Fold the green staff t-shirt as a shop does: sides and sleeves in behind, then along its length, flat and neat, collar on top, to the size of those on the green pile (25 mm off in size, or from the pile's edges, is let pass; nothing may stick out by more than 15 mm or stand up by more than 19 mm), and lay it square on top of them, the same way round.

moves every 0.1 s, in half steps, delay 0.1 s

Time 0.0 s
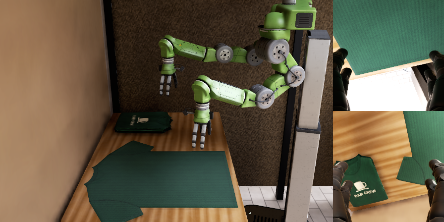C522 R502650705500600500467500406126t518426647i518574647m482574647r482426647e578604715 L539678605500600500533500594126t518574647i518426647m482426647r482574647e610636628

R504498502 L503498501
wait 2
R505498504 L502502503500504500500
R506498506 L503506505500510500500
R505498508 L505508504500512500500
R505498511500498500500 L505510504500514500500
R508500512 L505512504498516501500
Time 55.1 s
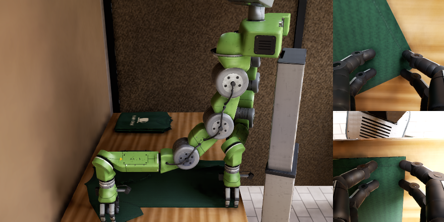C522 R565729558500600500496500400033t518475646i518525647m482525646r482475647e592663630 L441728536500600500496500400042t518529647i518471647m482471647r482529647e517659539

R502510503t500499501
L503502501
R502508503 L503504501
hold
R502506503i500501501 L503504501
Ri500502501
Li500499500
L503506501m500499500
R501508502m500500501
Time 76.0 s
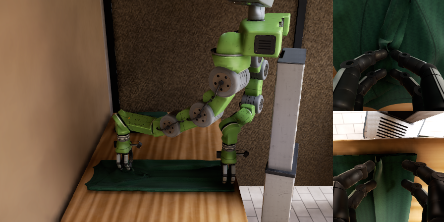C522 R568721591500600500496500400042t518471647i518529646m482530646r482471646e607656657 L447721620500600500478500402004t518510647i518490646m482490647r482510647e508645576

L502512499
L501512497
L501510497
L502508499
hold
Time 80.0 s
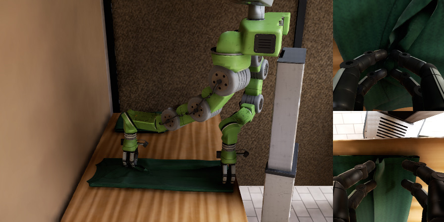C522 R567721591500600500496500400042t518471647i518529646m482530646r482471646e607655657 L452726634494600500479499402004t518510647i518490646m482490646r482510647e510641583

L507484515501500504500
L507478510501500504500
L505468508501500504500
L505462504500500507500
L504458502501500509500
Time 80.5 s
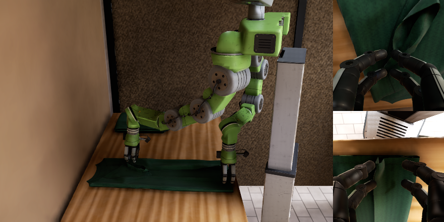C522 R567721591500600500496500400042t518471647i518529646m482530646r482471646e607655656 L453720638489599500479498402004t518510647i518490646m482490647r482510647e513642584

L504460499501500509500
L503466501500500507500
L502480499
hold
hold
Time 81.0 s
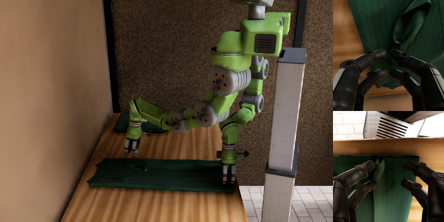C522 R568721591500600500496500400042t518471647i518529646m482530646r482471646e607655656 L453711638483599501479497402004t518510647i518490646m482490647r482510647e517644582

hold
B499499501
L502498499501500502500 B495495506
B486486517
B477476530
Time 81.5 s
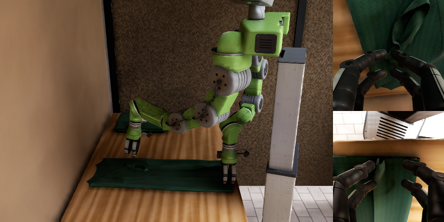C522 R569721591500600500497500400042t518471647i518529646m482530646r482471646e608655657 L454712637483599501480497402004t518510647i518490646m482490647r482510647e518644582

B469467540
B463461547
B460457551
R501500502500502500500 B459456553
B461458552
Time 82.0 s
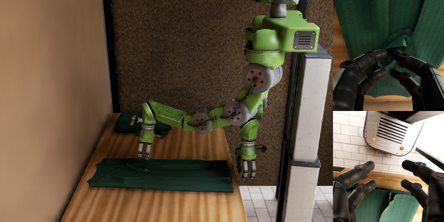C522 R593721600500600500514500401042t518471647i518529646m482530646r482471646e618655670 L472711626482598498497497400004t518510647i518490646m482490647r482510647e541645582

B465463547
R496500498 B471469538
B479478527
B488487516
hold
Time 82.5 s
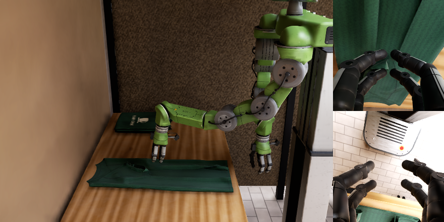C522 R610721611500600500527500404042t518471647i518529646m482530646r482471646e626655684 L487711619483598495511497401004t518510647i518490646m482490647r482510647e564645585

hold
hold
hold
hold
hold
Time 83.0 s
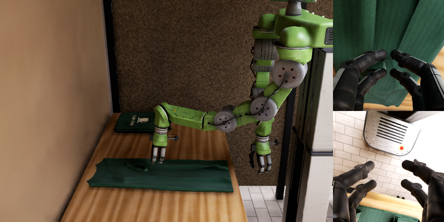C522 R609721610500600500528500404042t518471647i518529646m482530646r482471646e626655685 L486712617484599495512497401004t518510647i518490646m482490647r482510647e565644585

hold
hold
hold
hold
R498498501500498500500t500501500i500499500m500499500r500501500 L508498495500504500500t500505500i500495500m500495500r500505500
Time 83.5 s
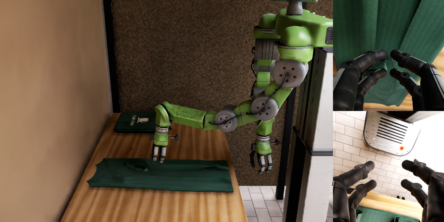C522 R610721610500600500528500404042t518471647i518529646m482530646r482471646e626655685 L486712618483598495512497401004t518510647i518490646m482490647r482510647e565644586

R496496505500494500500t500505499i500493499m500493499r500507499 L518494491500510500500t500511500i500489500m500489500r500510500
R493494507500492500500t500502500i500498500m500498500r500502500e508502502 L523492487499512498500t500515500i500485501m500484500r500515500
R491492508500490500500t500504499i500496499m500496499r500504499e509506503 L523492485499514498500t500512500i500487501r500513500
R488492508501488502500t500499501i500501501m500501501r500499501e509504503 L526494481499516498500i500492500
R487492509501488502500e510502501 L527496480498518497500
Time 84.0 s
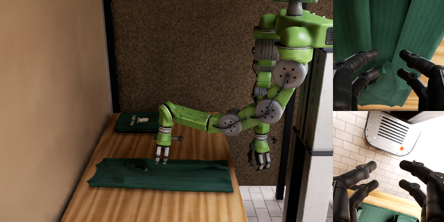C522 R608720612500600500534500406034t518475646i518525646m482525646r482475646e628655686 L491710615484599496501496400035t518526647i518475647m482475647r482525647e569648583

R487494509500488500500r500498501e513500501 L530494480498520497500
R485492510500486500500t500499500i500501500e514500500 L534494478498520497500
R483490514501484502500e516500499 L537492476499522496500
R483490514501484502500e516502499 L540492477499524496500
R480490513500484500500e517502496 L540494477498526497500
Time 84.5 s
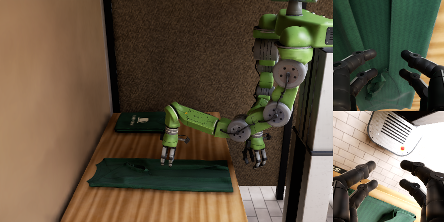C522 R603717616500600500547500412038t518473647i518527647m482527647r482473647e632655687 L500709609486599498481496402038t518527647i518473646m482473647r482527647e577653578

R478490514500482500500e517502494 L541494476498528497500
R478490514503480501500 L546494475498528497500
R478490514501480502500 L547494474497530495500
R477490515501480502500e517502489 L549494476497530495500
R474490515501480502500e515504486 L550496477498530494500
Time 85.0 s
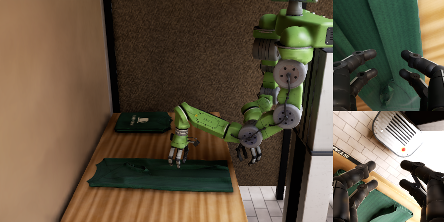C522 R596715620500600500562500422038t518473647i518527647m482527647r482473647e637655685 L512707603489599500455495411038t518527647i518473646m482473647r482527647e588657572

R475490516500478500500e513502484 L551496476498532494500
R475492516500478500500 L551496476497532495500
R474492515501478502500 L552498481497532495500
R474492515501476502500 L553500482498532497500
R474492515501476502500 L553500482498532497500
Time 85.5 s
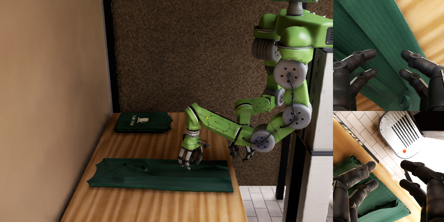C522 R589712624500600499577499437038t518473647i518527647m482527647r482473647e641655680 L526706597492600501430495429038t518527647i518473646m482473647r482527647e599660567

R475492514501476502500 L553502482498530497500
R475492514501476502500 L553502482498530497500
R474494515501476502500 L551500483499530496500
R474494512500478500500 L550500484499530496500
R476492511500478500500 L547502484498528497500
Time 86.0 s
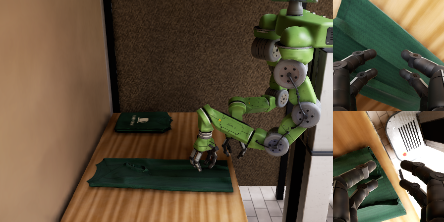C522 R581711628500600500590500456038t518473647i518527647m482527647r482473647e643655675 L540706593495600502412496452038t518527647i518473646m482473647r482527647e611661561

R477494513501478502500 L545502485498528497500
R477494513501480502500 L543502486498526497500
R479496511501480502500 L543504489499524498500
R478496510501480502500 L541504490499524498500
R480496510502482499500 L538502489499522498500
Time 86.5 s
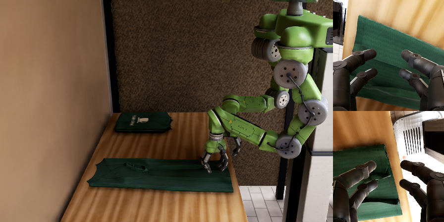C522 R575709631500600500597500475038t518473647i518527647m482527647r482473647e641654670 L553707589497600501403497476038t518527647i518473646m482473647r482527647e621661557

R482496509500484500500 L537502490501520497500
R484496508500486500500 L532504491499520496500
R484496505501486502500 L529504493498518497500
R485498507501488502500 L526502495499516498500
R487500506500490500500 L526502495500514500500
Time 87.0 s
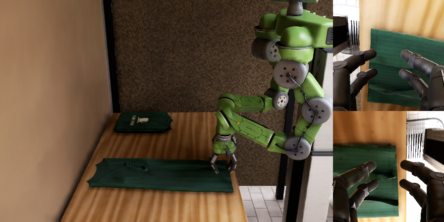C522 R570708634500600500599500490038t518473647i518527647m482527647r482473647e639654667 L562708587499600500400499495038t518527647i518473646m482473647r482527647e629661553

R491498504500490500500 L521502496500512500500
R492498503500492500500 L517504496499510498500
R497498502500496500500 L511502498
hold
R500500500
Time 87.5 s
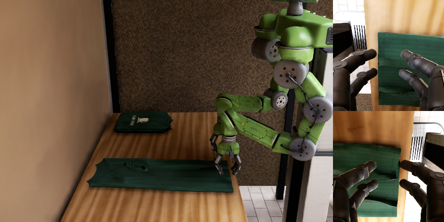C522 R568708635500600500600500496038t518473647i518527647m482527647r482473647e638654665 L566708586500600500400500503038t518527647i518473646m482473647r482527647e632660550

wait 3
R500504500 L500504500
R500516500e500514500 L500516500e498522501
R500534500e501532502 L500534500e498540501
R501546502e501544502 L500546500e500546500
R500546500e501546502 L500546500e500546500
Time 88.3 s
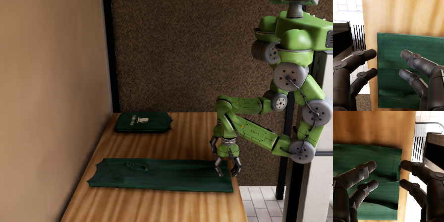C522 R568712635500600500600500496038t518473647i518527647m482527647r482473647e638657665 L566713586500600500400500503038t518527647i518473646m482473647r482527647e632665550

R500542500e500544500 L502542499e500544500
R500532500e500536500 L502532499e500536500
R503514501e500518500 L500514500
R503502501
hold
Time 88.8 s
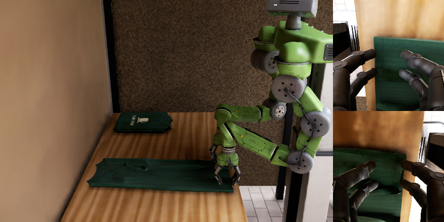C522 R568722635500600500600500496038t518473647i518527647m482527647r482473647e638667665 L566722586500600500400500503038t518527647i518473646m482473647r482527647e632675550

hold
hold
R498502497 L500502500
R496504493 L497504499
R496506493 L496506498
R496510493 L496510498500502500500
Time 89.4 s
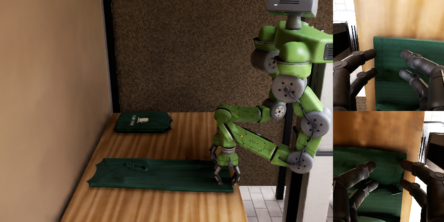C522 R567722634500600500600500496038t518473647i518527647m482527647r482473647e637667665 L566722586500600500400500503038t518527647i518473646m482473647r482527647e632675550

R497514495 L497514499
R499516498 L500516500
R500514500 L502514499
R502514499 L503512501
L501508502
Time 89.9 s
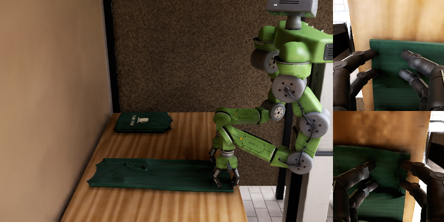C522 R566726633500600500600500496038t518473647i518527647m482527647r482473647e636669665 L565726586500600500400500504038t518527647i518473646m482473647r482527647e632675550

R501502502 L500502500
L500500500
hold
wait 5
R500502500
R500506500 L500504500
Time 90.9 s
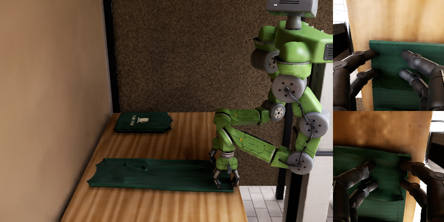C522 R566727633500600500600500496038t518473647i518527647m482527647r482473647e636669665 L565727586500600500400500504038t518527647i518473646m482473647r482527647e632676550

R501508502 L500506500
R501508502 L500506500
R500508500 L502506499
hold
R501508502
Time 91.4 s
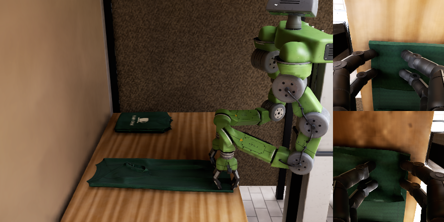C522 R566728633500600500600500496038t518473647i518527646m482527647r482473647e636669665 L565728586500600500400500504038t518527647i518473646m482473646r482527646e632676550

L500506500m500499500
Ri500501501 Li500500501
hold
Rm500501500
Lm500499501
R500506500 L500504500
Ri500502501
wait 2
R498506501t500505500i500495500m500496501r500505500 Lt500495500i500505500m500505500r500495500
R497506502 L497506499
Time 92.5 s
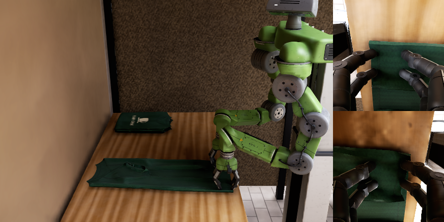C522 R566728633500600500600500496038t518473647i518527647m482527646r482473647e636669665 L565728586500600500400500504038t518527647i518473647m482473647r482527646e632676550

R496506501t500505500i500495500m500495500r500505500 L496504501t500495500i500505500m500505500r500495500
R494506502t500505500i500495500m500494500r500505500 L496504501t500494500i500505500m500505500r500495500
R494506502t500505500i500495500r500505500 L493506500i500505500m500505500r500495500
R494506502t500505500i500495500m500495500r500505500 L493506500t500494500i500505500m500505500r500495500
R494506502t500505500i500495500m500495500r500505500 L494506499t500494500i500505500m500505500r500495500
